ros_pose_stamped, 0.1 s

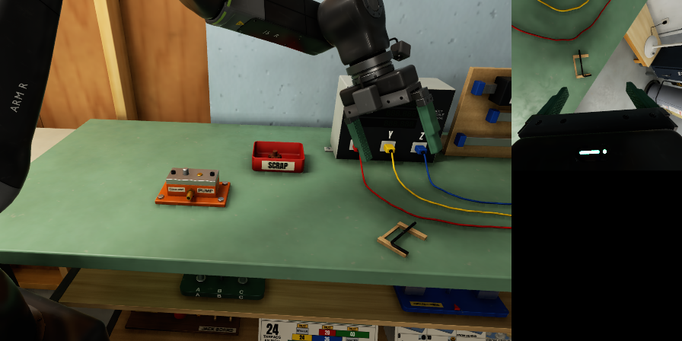R 473 -499 183, -14 -47 -87, -42 -77 48, 110. Camera -69 -455 415, 82 30 -49, 35 -94 2
pose: {position: {x: 0.4728, y: -0.4993, z: 0.1827}, orientation: {x: 0.941, y: -0.226, z: -0.015, w: 0.252}}
gripper: {position: 0.1099}

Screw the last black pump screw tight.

finished: true
